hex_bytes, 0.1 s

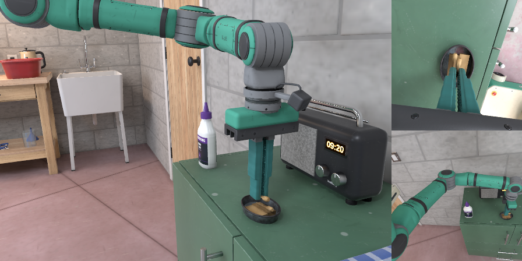R 113 284 585, -2 100 4, -93 0 -38, 5. Camera 1129, -1 26 97, 100 3 0

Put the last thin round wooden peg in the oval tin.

80F81784A800800800FFF
